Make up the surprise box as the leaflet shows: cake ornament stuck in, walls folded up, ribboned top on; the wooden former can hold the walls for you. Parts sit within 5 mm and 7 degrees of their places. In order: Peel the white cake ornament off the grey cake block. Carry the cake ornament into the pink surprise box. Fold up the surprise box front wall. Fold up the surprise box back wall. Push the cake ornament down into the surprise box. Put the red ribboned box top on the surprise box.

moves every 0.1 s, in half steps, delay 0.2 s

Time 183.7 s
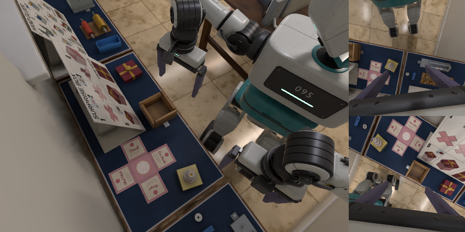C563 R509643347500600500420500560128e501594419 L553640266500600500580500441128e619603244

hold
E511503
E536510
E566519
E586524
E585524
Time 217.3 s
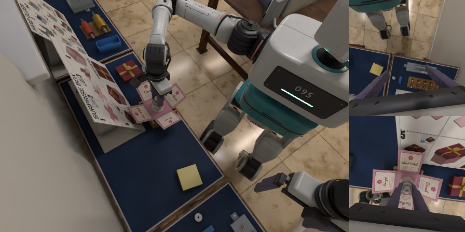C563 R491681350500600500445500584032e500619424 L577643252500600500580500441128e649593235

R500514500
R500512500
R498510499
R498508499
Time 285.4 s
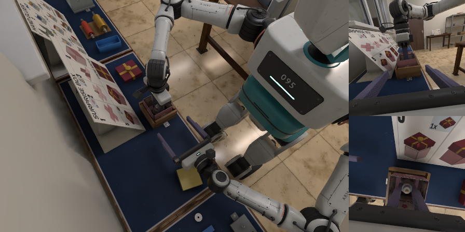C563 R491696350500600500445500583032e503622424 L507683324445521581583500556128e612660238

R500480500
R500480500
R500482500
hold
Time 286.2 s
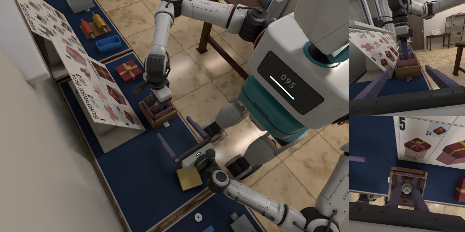C563 R491691350500600500445500583032e503621424 L507683324445521581583500556128e612660238

R500518500
R500516498
R498514498
R498512500
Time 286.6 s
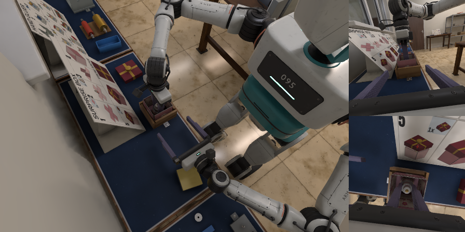C563 R491694350501600500445500583032e502622423 L507683324445521581583500556128e612660238

R500508502
R500506502
hold
R500502500
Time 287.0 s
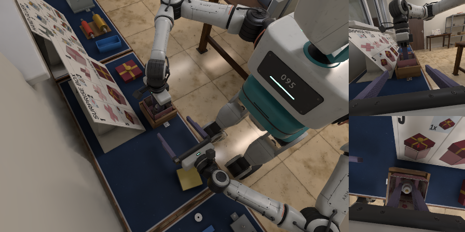C563 R491696350500600500445500583032e503623423 L507683324445521581583500556128e612660238

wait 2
R500502500
hold
R500504500
hold
R500506500
R500508500
R500510500
R500514500
R502516500
R502518500
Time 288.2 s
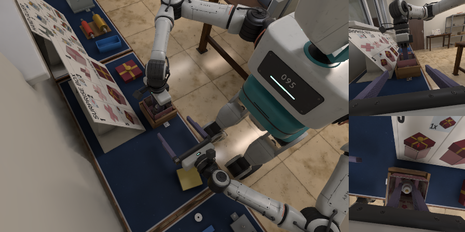C563 R491697350500600500445500583032e503623423 L507683324445521581583500556128e612660238

R502520500
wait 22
R502516502
R500512502
R500510500
R500508500
R502506500
hold
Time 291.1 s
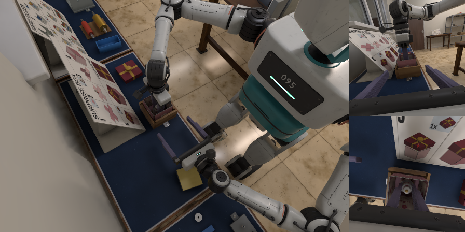C563 R491697350500600500445500583032e503623423 L507683324445521581583500556128e612660238

R502504500
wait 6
R502504500500500500515
R502504500500500500506
hold
R500504500
hold
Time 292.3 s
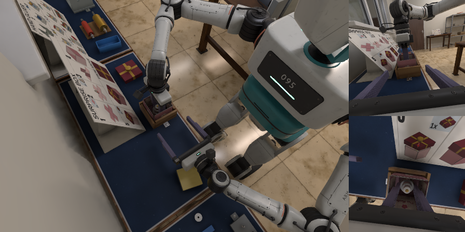C563 R491697350500600500445500583046e503623424 L507683324445521581583500556128e612660238

hold
R500500500500500500508
hold
hold
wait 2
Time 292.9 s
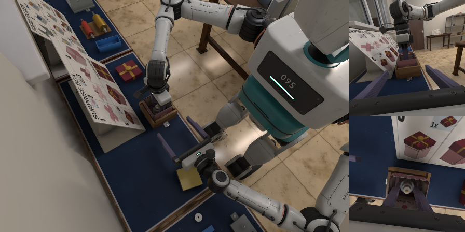C563 R491697350500600500445500583046e503623424 L507683324445521581583500556128e612660238

R498498500
R498494500
R500488500
R502482500
R502476500
R500472500
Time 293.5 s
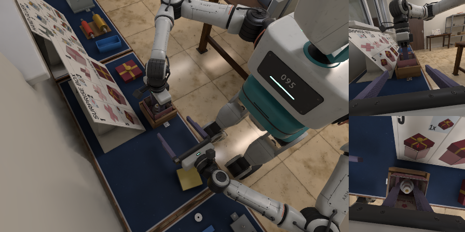C563 R491695350500600500445500583046e503622424 L507683324445521581583500556128e612660238

R500468500
R500464500
R500460500e501478496
R500458500
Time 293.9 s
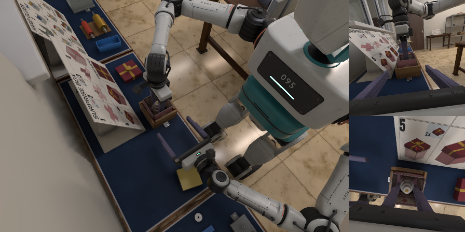C563 R491688350500600500445500583046e503620424 L507683324445521581583500556128e612660238

R502458498
R502460498
R500464500
R500474502
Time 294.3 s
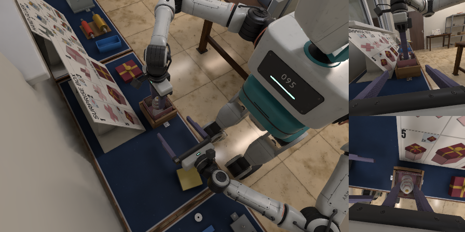C563 R491679350500600500445500583046e503616424 L507683324445521581583500556128e612660238

R500482500
R500488500
R500494500
hold
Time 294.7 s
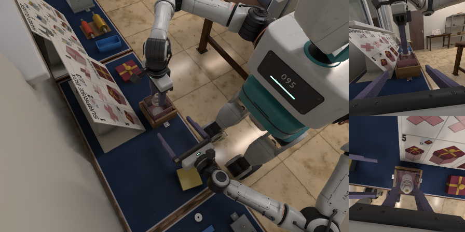C563 R491674350500600500445500583046e503615424 L507683324445521581583500556128e612660238

hold
R500504500
R498508500
R498514500
R500518500
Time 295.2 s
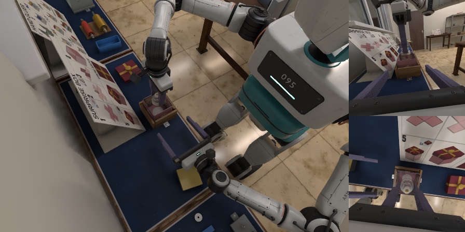C563 R491674350500600500445500583046e503615423 L507683324445521581583500556128e612660238

R500522502
R500526502
R502530500
R500532500
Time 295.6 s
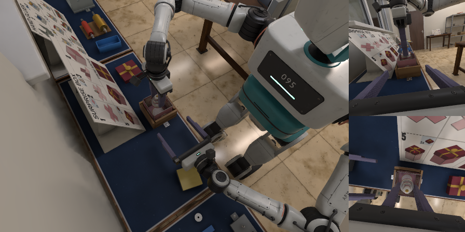C563 R491678350500600500445500583046e503617424 L507683324445521581583500556128e612660238

R500532498
R500534498
R500532498
R500532500
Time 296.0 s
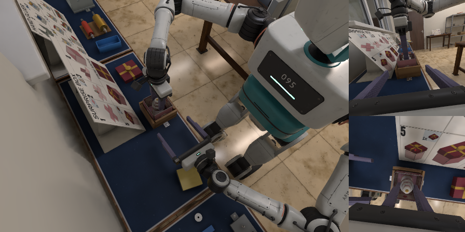C563 R491686350500600500445500583046e503619424 L507683324445521581583500556128e612660238

R498530502
R500528500
R500524500
R500520500
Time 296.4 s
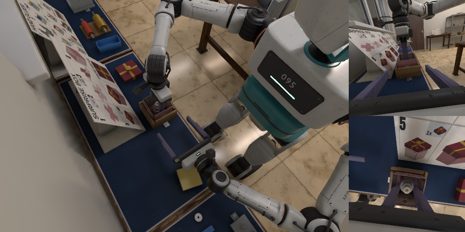C563 R491692350500600500445500583046e503622424 L507683324445521581583500556128e612660238

R500514502
R500508502
hold
hold
